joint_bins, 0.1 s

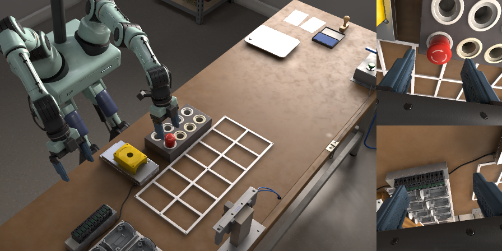R joints 35 21 16 80 -13 43 -22, 464 -432 926, 41 1 -91, -1 100 1, 93. L joints -30 73 -1 20 -26 79 29, 544 -84 879, 20 0 -98, 0 100 0, 68. Torso joints 281. Camera 1344 -993 2140, -43 55 -71, 77 64 2

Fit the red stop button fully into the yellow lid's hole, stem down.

128 128 128 128 128 128 128 253 128 128 128 128 128 128 128 193 128
